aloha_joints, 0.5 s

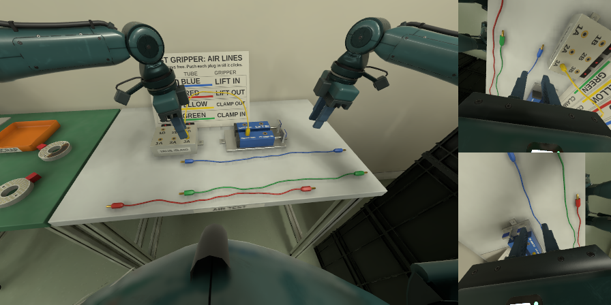R joints 105 54 -98 89 104 -89 -49, 506 -291 149, 4 13 -99, -99 12 -2, 29. L joints 109 31 -103 93 109 -78 -21, 490 94 149, 4 -14 -99, 98 18 1, 29. Torso joints 354. Base. Head -4 45. Camera 110 -6 434, 70 -5 -71, -8 -100 0
[1.908, 0.541, -1.797, 1.615, 1.899, -1.369, -0.364, 0.27, 1.831, 0.948, -1.702, 1.550, 1.807, -1.552, -0.848, 0.27, 0.354, 0.000, 0.000, 0.000, -0.075, 0.789]

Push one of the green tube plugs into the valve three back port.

[1.974, 0.333, -1.911, 1.659, 1.885, -1.565, -0.221, 0.27, 1.897, 1.038, -1.828, 1.736, 1.545, -1.709, -0.846, 0.27, 0.355, 0.000, 0.000, 0.000, -0.075, 0.789]
